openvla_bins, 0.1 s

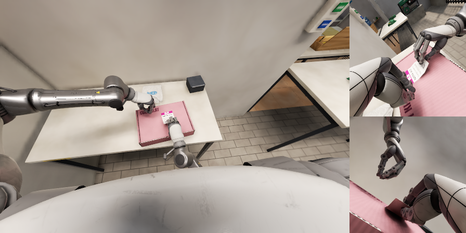R -29 32 699, -20 -42 89, -13 -88 -45, 0, tips 18 45 133, 25 56 135, 7 57 135, -11 54 130. L -152 -32 684, 0 51 86, -97 21 -12, 0, tips 18 -45 134, 25 -55 135, 6 -53 135, -11 -56 131. Base. Camera 723, 0 -51 -86

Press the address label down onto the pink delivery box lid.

128 128 129 128 128 128 0 128 128 128 128 128 128 128 128 128 128 128 128 128 128 128 128 128 128 0 128 128 128 128 128 128 128 128 128 128 128 128 128 128 128
